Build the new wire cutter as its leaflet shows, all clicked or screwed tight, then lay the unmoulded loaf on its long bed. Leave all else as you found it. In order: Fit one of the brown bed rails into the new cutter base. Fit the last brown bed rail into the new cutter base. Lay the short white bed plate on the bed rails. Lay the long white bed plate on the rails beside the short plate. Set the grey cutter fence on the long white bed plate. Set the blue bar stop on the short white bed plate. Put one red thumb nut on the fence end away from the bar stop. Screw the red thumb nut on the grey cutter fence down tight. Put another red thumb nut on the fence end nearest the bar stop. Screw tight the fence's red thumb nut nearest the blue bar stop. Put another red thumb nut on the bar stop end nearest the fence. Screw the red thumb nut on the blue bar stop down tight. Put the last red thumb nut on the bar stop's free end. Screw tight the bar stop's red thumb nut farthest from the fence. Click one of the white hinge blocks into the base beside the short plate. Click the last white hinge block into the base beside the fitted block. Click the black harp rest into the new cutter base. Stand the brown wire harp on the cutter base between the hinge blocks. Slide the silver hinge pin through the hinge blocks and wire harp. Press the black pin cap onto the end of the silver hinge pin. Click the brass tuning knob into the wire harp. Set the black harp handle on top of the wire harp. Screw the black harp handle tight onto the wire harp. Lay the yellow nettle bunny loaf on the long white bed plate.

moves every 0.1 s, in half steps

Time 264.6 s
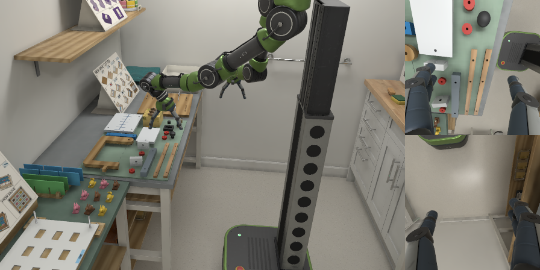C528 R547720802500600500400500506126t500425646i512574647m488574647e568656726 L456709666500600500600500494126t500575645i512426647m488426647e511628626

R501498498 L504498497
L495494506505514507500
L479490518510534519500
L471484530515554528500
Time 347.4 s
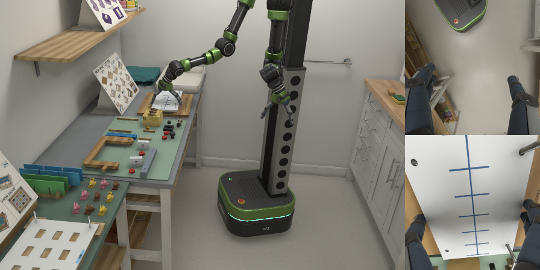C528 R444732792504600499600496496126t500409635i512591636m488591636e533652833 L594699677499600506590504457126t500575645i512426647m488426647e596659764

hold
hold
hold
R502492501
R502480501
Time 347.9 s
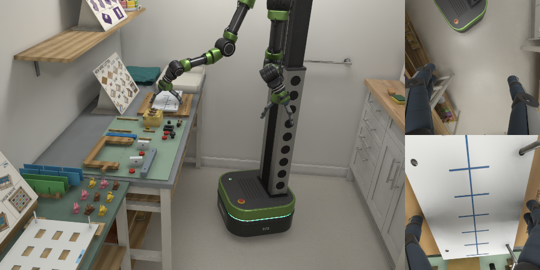C528 R444732792503600499600496496126t500405632i512594633m488594633e533652833 L594699677499600506590504457126t500575645i512426647m488426647e596659764

R502460501t500509506i500491506m500491506
R501442503t500512509i500488509m500488509
R501424503t500512508i500488508m500489508
R504412502t500511507i500487508m500487508
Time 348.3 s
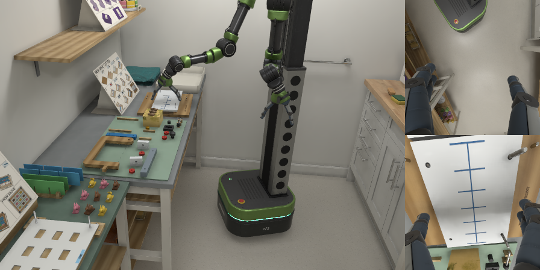C528 R444723792503600499600497496126t500415640i512585641m488585641e535653834 L594699677499600506590504457126t500575645i512426647m488426647e596659764

R504412502t500512506i500487506m500486506
R502426501t500511504i500488504m500486504
R502448501t500510502i500489502m500489502
Rt500513501i500487501m500487501
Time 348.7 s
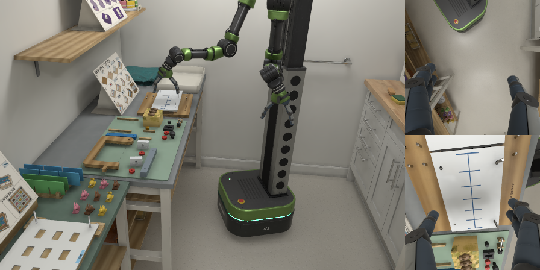C528 R444711793503600499600497496123t500429645i512570646m488569646e536653835 L594699677499600506590504457126t500575645i512426647m488426647e596659764

Rt500512500i500488500m500488500
Rt500511500i500488500m500488500
Rt500511500i500489500m500489500
Rt500511500i500488500m500488500
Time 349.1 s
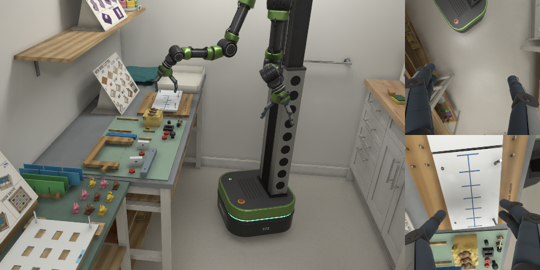C528 R444709793503600499600496496094t500443646i512555647m488554647e536653835 L594699677499600506590504457126t500575645i512426647m488426647e596659764

R502498501t500511500i500488500m500488500
Rt500511500i500488500m500488500
Rt500511500i500488500m500488500 B501503500
Rt500511500i500488500m500488500 B503509500
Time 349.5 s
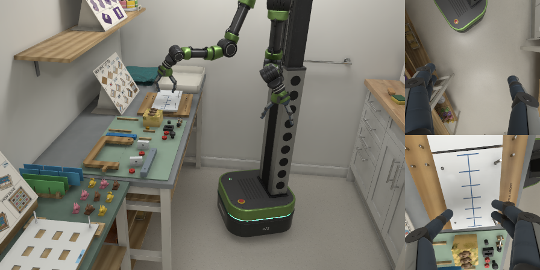C528 R444709792503600499600496496066t500457646i512541647m488540647e536653834 L594699676499600506590504457126t500575645i512426647m488426647e596659763

Rt500512500i500488500m500488500 B505517500
Rt500511500i500495500m500495500 B507523499
Rt500505500i500495500m500495500 B510529499
Rt500504499i500496499m500496499 B512535499
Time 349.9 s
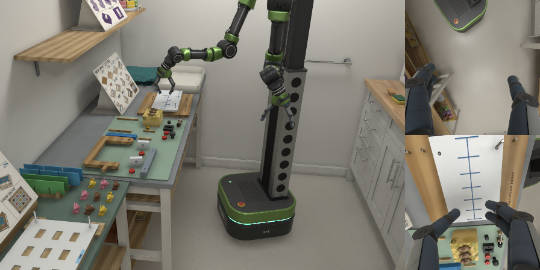C528 R444709783503600499600496496045t500469646i512531647m488531647e535653824 L593699667499600506590504457126t500575645i512426647m488426647e596659753

R501498498t500512497i500489498m500489498 B513541499
Rt500505499i500497500m500497500 B514546499
Rt500498501i500501501m500502501 B516550499
Ri500504501m500504501 B518554499
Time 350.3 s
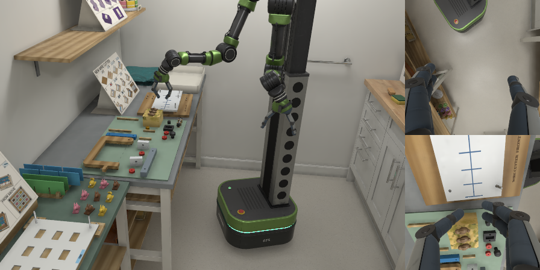C528 R442709763503600499600496496034t500475645i512526646m488525646e533653804 L590699646499600506590504457126t500575645i512426647m488426647e594659733

Rt500496501 B519558499
B520561499
B520563499
B521565498
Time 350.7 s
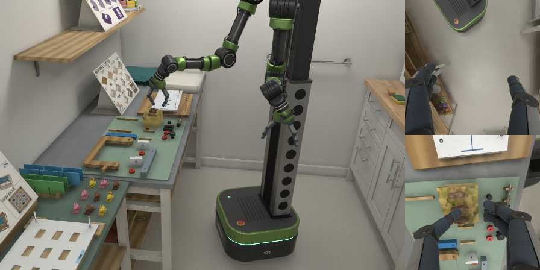C528 R439709735504600499600496495040t500471646i512528647m488528647e531653776 L587699618499600506590504457126t500575645i512426647m488426647e591659705

B521566498
B521566499
B521565499
B521564498
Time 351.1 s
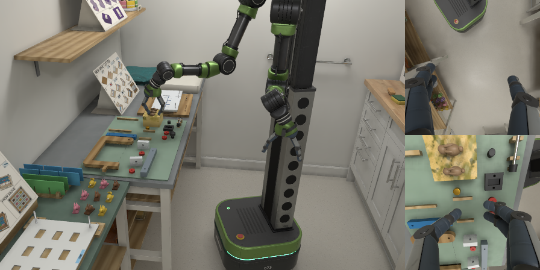C528 R436709705503600499600497495040t500471646i512528647m488528647e528653746 L584699587499600506590504456126t500575645i512426647m488426647e588659675

B521563498
B520560499
B519557499
B517553499
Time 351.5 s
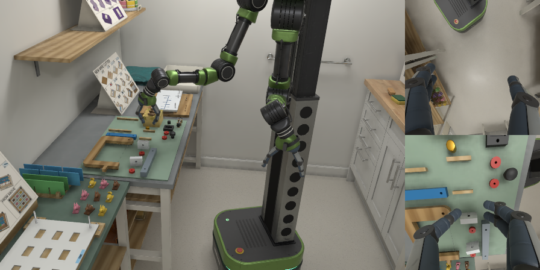C528 R433709678504600499600496495040t500471646i512528647m488528647e525653719 L580699559499600506590504456126t500575645i512426647m488426647e585659647

R503498504500500500500 B516549499
B514544499
B512539499
B511534499
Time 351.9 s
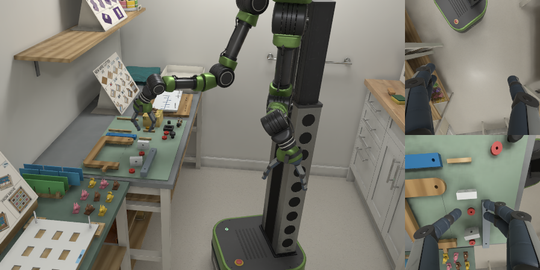C528 R431709657504600500600496494040t500471646i512528647m488528647e523653698 L578699539499600506589504455126t500575645i512426647m488426647e583658626

R502498505 B509528499
B507521500
B504514500
B503508500
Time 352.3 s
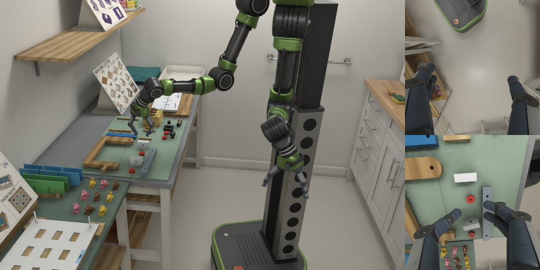C528 R430709647504600500600496494040t500471646i512528647m488528647e522653688 L577699528499600506589504455126t500575645i512426647m488426647e582658616

hold
hold
hold
hold
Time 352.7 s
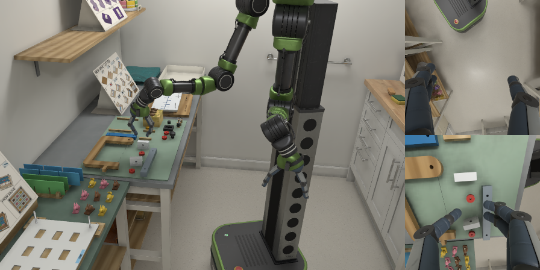C528 R430709648504600499600496494040t500471646i512528647m488528647e522653687 L577699528499600506589504455126t500575645i512426647m488426647e582658615

hold
R511510483
R524524467
R536540449500502500500
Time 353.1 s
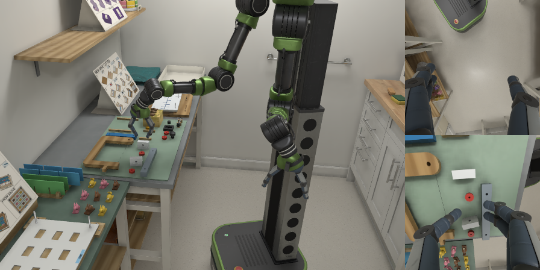C528 R431711645504600499600496494040t500471646i512528647m488528647e522653686 L577699528499600506589504455126t500575645i512426647m488426647e581659615

R543548439
R545550435501504503500
R543546439
R535536450
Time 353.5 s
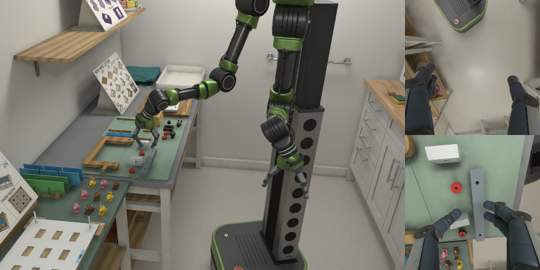C528 R438719634503600500600497492040t500471646i512528647m488528647e524653683 L577699528499600506589504455126t500575645i512426647m488426647e581659615

R526526464
R515514481
hold
hold
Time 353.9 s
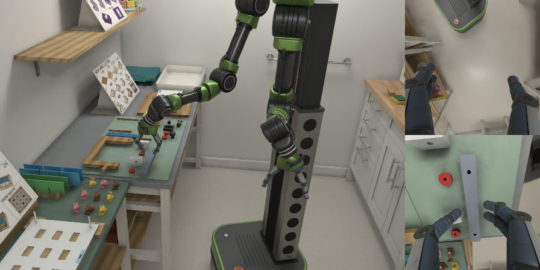C528 R441722629503600500600498492040t500471646i512528647m488528647e524653681 L577699528499600506589504455126t500575645i512426647m488426647e581659615

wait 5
R503500504
hold
hold
hold
R501518503500502500500
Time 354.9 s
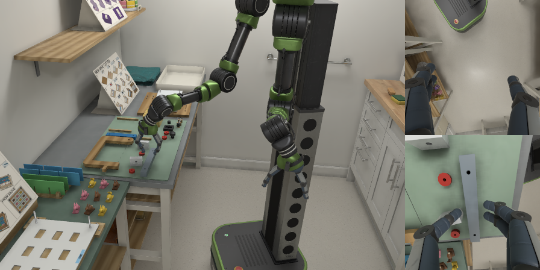C528 R441723630503600500600497492040t500471646i512528647m488528647e524653681 L577699528499600506589504455126t500575645i512426647m488426647e581659615

R501536503
R501548503
R501546503
R502536501
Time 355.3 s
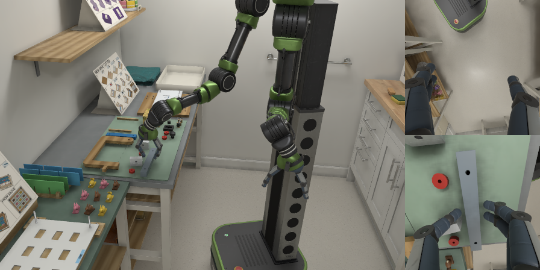C528 R441730630503600500600497491040t500471646i512528647m488528647e523652680 L577699528499600506589504455126t500575645i512426647m488426647e581659615

R502526501
R502516501
hold
hold
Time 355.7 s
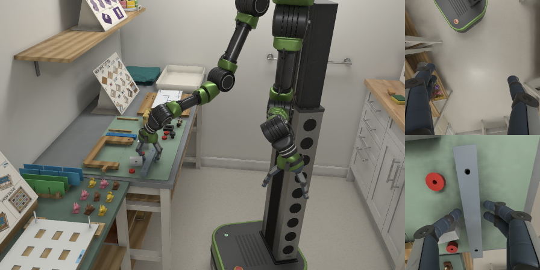C528 R441733630503600500600497491040t500471646i512528647m488528647e522651679 L577699528499600506589504455126t500575645i512426647m488426647e581659615

Rt500505500i500496500m500496500
Ri500495500m500495500
Rt500506500i500495500m500495500
Rt500506500i500495500m500495500
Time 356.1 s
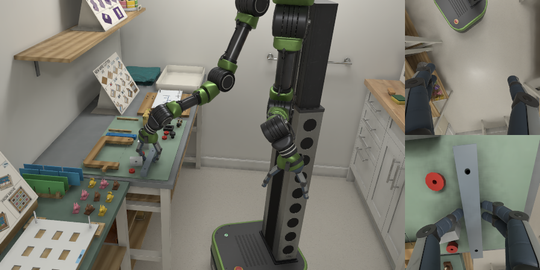C528 R441733630503600500600497491031t500476646i512524647m488523647e522651679 L577699528499600506589504455126t500575645i512426647m488426647e581659615

Rt500506500i500495500m500495500
Rt500503500i500495500m500495500
Rt500504498i500497499m500497499
Rt500513495i500491497m500491497
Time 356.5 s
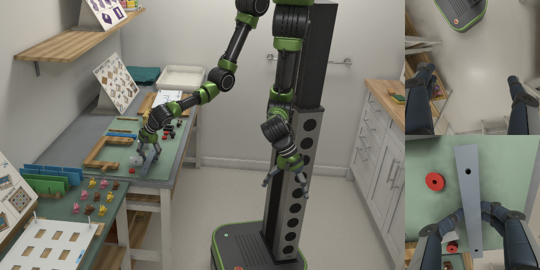C528 R441733630503600500600497491026t500478646i512521647m488521647e522651679 L577699528499600506589504455126t500575645i512426647m488426647e581659615

Rt500521491i500486494m500486494
Rt500522491i500484494m500484494
Ri500484494m500483494
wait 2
R501488503
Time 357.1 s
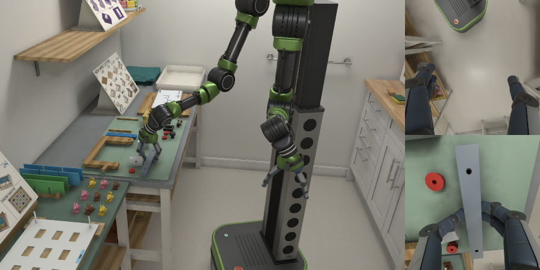C528 R441733630503600500600497491023t500480645i512521646m488520646e522651679 L577699528499600506589504455126t500575645i512426647m488426647e581659615

R503476504
R501460503
R502446501
R502422501
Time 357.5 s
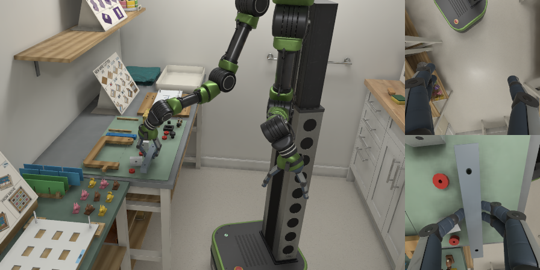C528 R441727630503600500600497491023t500480645i512521646m488520646e524652680 L577699528499600506589504455126t500575645i512426647m488426647e581659615

R502404501
R502392501
R503400504
R502440501
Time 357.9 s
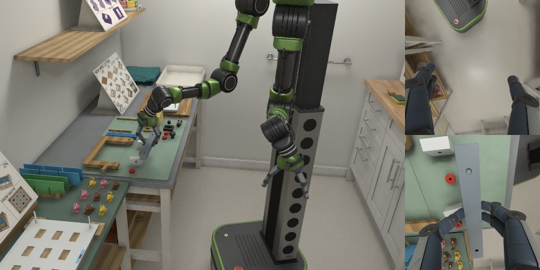C528 R441710630502600500600498491023t500480645i512521646m488520646e525653682 L577699528499600506589504455126t500575645i512426647m488426647e581659615

R501486503
R502508501
hold
hold
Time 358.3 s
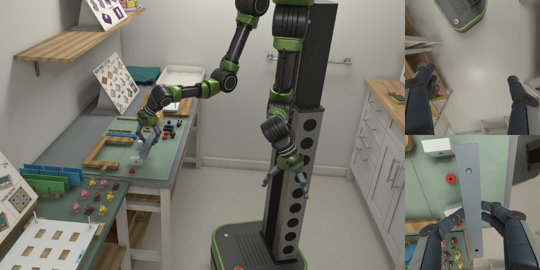C528 R441711630503600500600497491023t500480645i512521646m488520646e525653681 L577699528499600506589504455126t500575645i512426647m488426647e581659615

hold
hold
B500498500
R501498503 B498494500
B496488500
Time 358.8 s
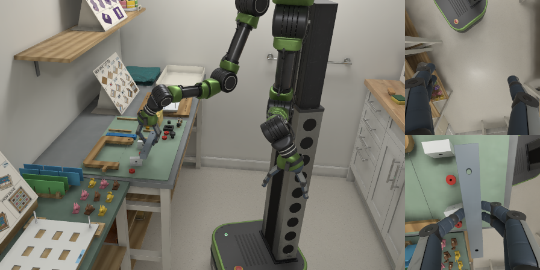C528 R441711631503600500600497491023t500480645i512521646m488520646e525653683 L577699529499600506589504455126t500575645i512426647m488426647e581659616

B495482500
B493476500
B491470500
B489464499
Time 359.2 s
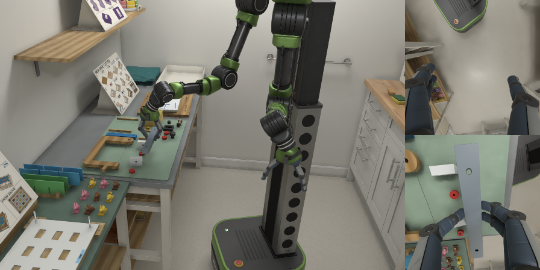C528 R442711643503600500600497491023t500480645i512521646m488520646e526653693 L578699541499600506589504455126t500575645i512426647m488426647e583658627

B488459499
B487454500
B486449500
B484445500
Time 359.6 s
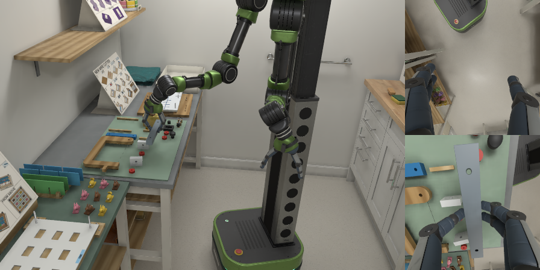C528 R444711665503600500600497491023t500480645i512521646m488520646e528653714 L579699563499600506589504455126t500575645i512426647m488426647e584658647

B483442500
R503498504 B482439500
B481436499
B480434499
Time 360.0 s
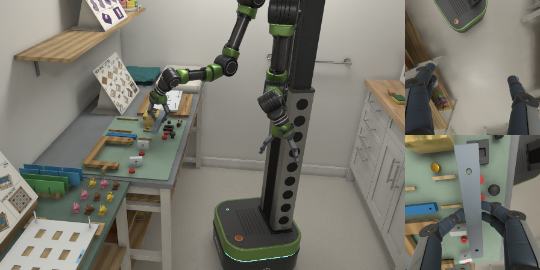C528 R446711694503600500600497491023t500480645i512521646m488520646e530653742 L581699592499600506589504455126t500575645i512426647m488426647e586658675

B480432499
B480431500
B480431500
B480431500
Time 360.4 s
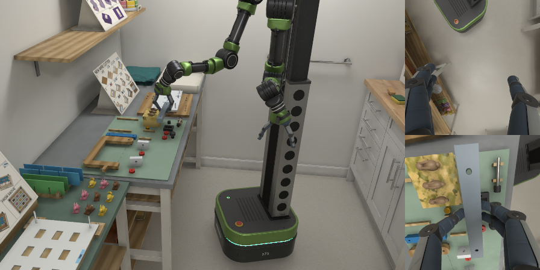C528 R449711726503600500600497491023t500480645i512521646m488520646e533653773 L584699623499600506589504455126t500575645i512426647m488426647e589659706

B480431499
B480432499
B481434499
B481437500
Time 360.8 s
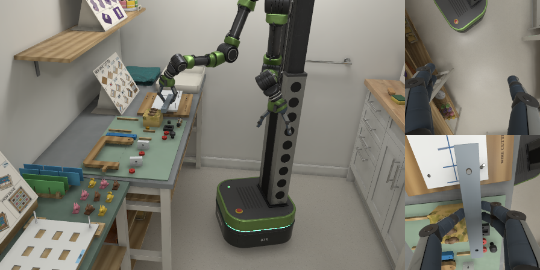C528 R451711757503600500600497491023t500480645i512521646m488520646e535653804 L586699654499600506589504455126t500575645i512426647m488426647e591659738

B482440500
B483443500
B485446499
B486451499
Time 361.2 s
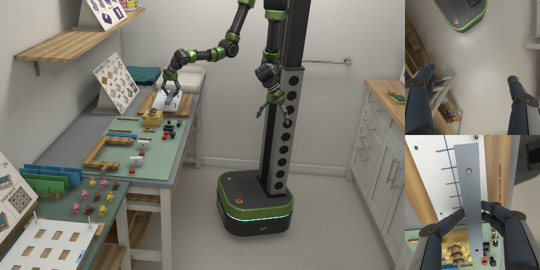C528 R453711783503600500600497490023t500480645i512521646m488520646e537653831 L588699680499600506589504455126t500575645i512426647m488426647e593659764

B487455500
B488460500
Rt500519492i500483494m500482493 B490466500
B492472500
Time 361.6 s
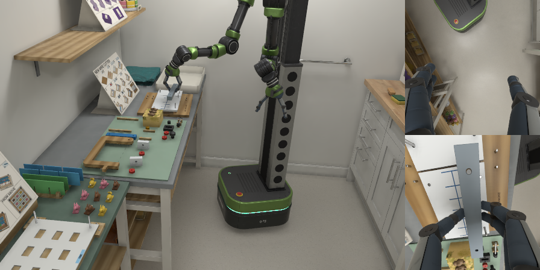C528 R455711801503600500600497490023t500480645i512521646m488520646e539653849 L589699698499600506589503455126t500575645i512426647m488426647e595659783

B493477500
B495483500
B497490500
B499496500
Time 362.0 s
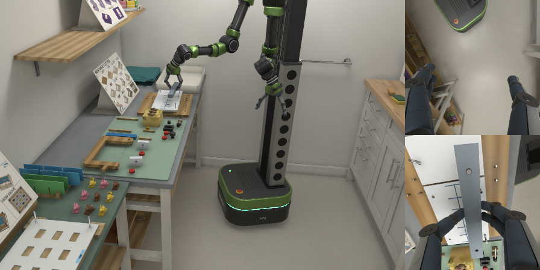C528 R455711807503600500599497490023t500480645i512520646m488520646e540653857 L590699704499600506589503455126t500575645i512426647m488426647e595659791

hold
hold
R517500473500496500500
R530500450499492497500
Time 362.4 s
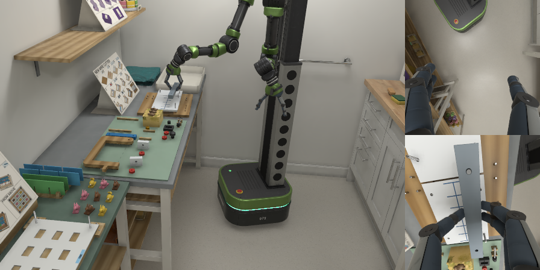C528 R456711804503600500600497491023t500480645i512520646m488520646e540653857 L590699703499600506589504455126t500575645i512426647m488426647e595659791

R536502440499490497500
R531500444499490497500
R522502462
hold
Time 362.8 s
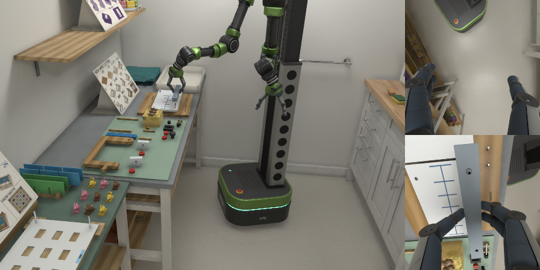C528 R461712795504600500600496496023t500480645i512520646m488520646e540652853 L590699704499600506589504455126t500575645i512426647m488426647e595659791

R505498494
R502498501498500499500
hold
hold
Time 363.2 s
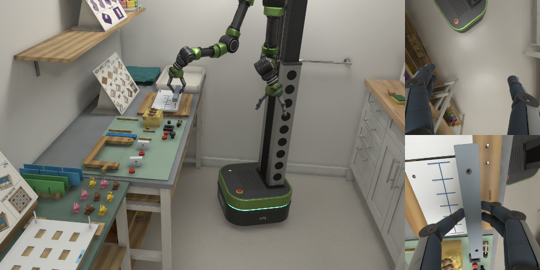C528 R461712795505600500600495497023t500480645i512520646m488520646e539652853 L590699704499600506589504455126t500575645i512426647m488426647e595659791

hold
R502512505499500502500
R503524508498500504500
R503528508
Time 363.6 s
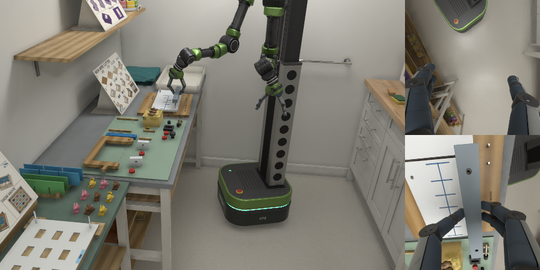C528 R461714795504600499600496497023t500480645i512520646m488520646e540652853 L590699704499600506589504455126t500575645i512426647m488426647e595659791

R502520505
R503516504
R503512504
R502508501
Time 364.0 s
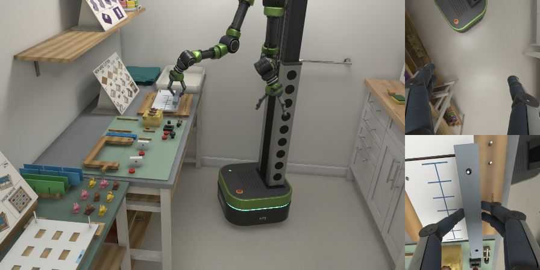C528 R461717796503600499600497497023t500480645i512520646m488520646e540652854 L590699704499600506589504455126t500575645i512426647m488426647e595659791

hold
hold
hold
hold
R501510503
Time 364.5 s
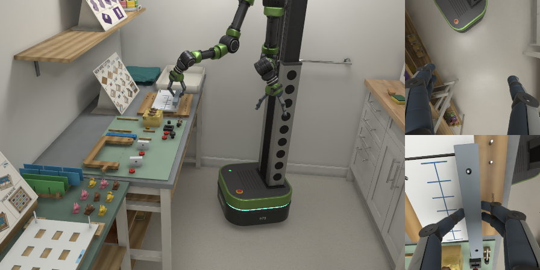C528 R461718796503600499600497497023t500480645i512520646m488520646e540652854 L590699704499600506589504455126t500575645i512426647m488426647e595659791

R501522503502500501500
R501530503
R501530503
R501524503499500502500
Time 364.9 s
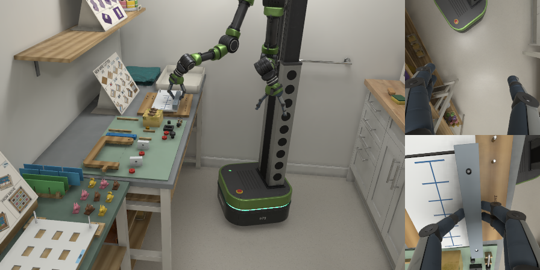C528 R461723796503600500600497497023t500480645i512520646m488520646e539652853 L590699704499600506589504455126t500575645i512426647m488426647e595659791

R501518503
R501510503
hold
hold
R504500502
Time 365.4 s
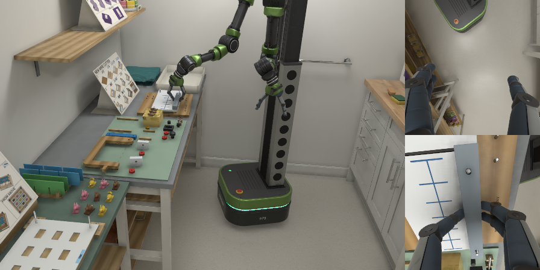C528 R461725796502600499600498497023t500480645i512520646m488520646e539651853 L590699704499600506589504455126t500575645i512426647m488426647e595659791

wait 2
Rt500510497i500491497m500491497
Rt500501500i500499500m500500501
Rt500499500i500502500m500502500
Rt500498500i500503500m500503500
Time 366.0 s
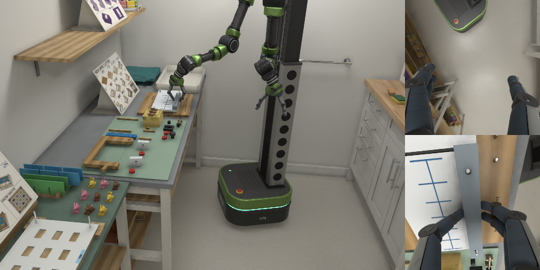C528 R461725796502600499600498497026t500478645i512522646m488522647e539652853 L590699704499600506589504455126t500575645i512426647m488426647e595659791

Rt500497500i500504500m500504500
Rt500494500i500506500m500506500
Rt500494500i500504500m500504500
Rm500503500
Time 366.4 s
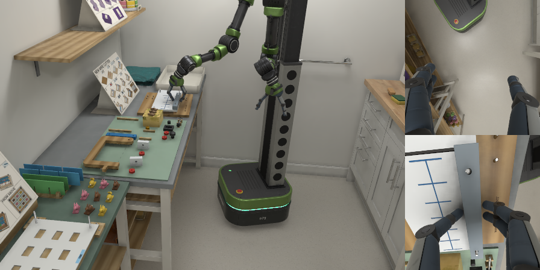C528 R461725796502600500600498497037t500473645i512527646m488527647e539652853 L590699704499600506589504455126t500575645i512426647m488426647e595659791

Ri500501500
hold
R501492503
R501478503
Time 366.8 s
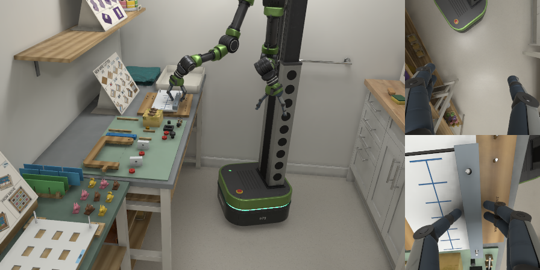C528 R461724796502600499600498497040t500471645i512528646m488528647e539652853 L590699704499600506589504455126t500575645i512426647m488426647e595659791

R501458503t500502500i500498500m500498500
R502434501t500507499i500495499m500494499
R502424501t500503500i500498500m500497500
R502426501t500499500i500501500m500501500
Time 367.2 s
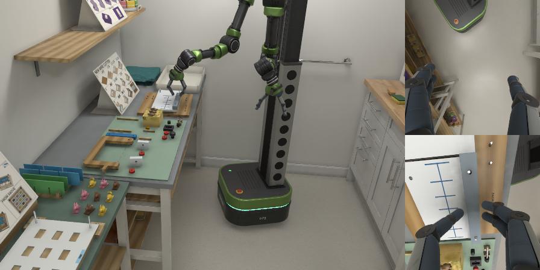C528 R461714796502600499600498497032t500475645i512525646m488524646e541652854 L590699704499600506589504455126t500575645i512426647m488426647e595659791

R504444502
Rm500502500
R501486503
R501494503
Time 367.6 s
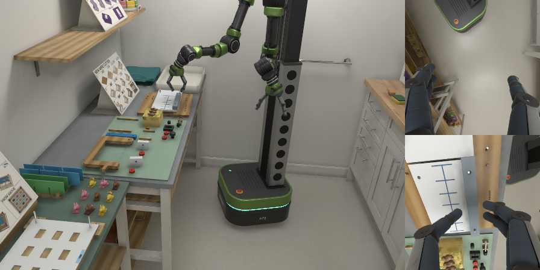C528 R461709796502600499600498497037t500472645i512527646m488526646e541652854 L590699704499600506589504455126t500575645i512426647m488426647e595659791

hold
hold
hold
B501503500
B504508500
